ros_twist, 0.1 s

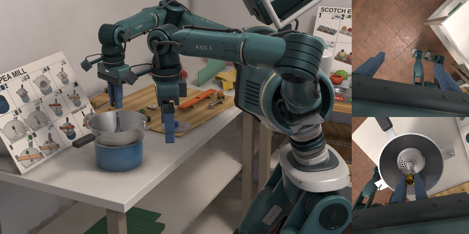R 506 -100 1056, 0 0 -100, 58 -82 0, 17. L 382 303 1136, 0 0 -100, 0 -100 0, 110. Base. Camera 469 1555 1658, -8 -93 -37, -100 9 -3

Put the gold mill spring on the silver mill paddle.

right_twist: {linear: {x: -0.004, y: -0.006, z: -0.029}, angular: {x: 0.00, y: 0.00, z: 0.00}}
right_gripper: {position: 0.000}
left_twist: {linear: {x: 0.000, y: 0.000, z: 0.000}, angular: {x: 0.00, y: 0.00, z: 0.00}}
left_gripper: {position: 0.110}
cmd_vel: {linear: {x: 0.000, y: 0.000}, angular: {z: 0.00}}
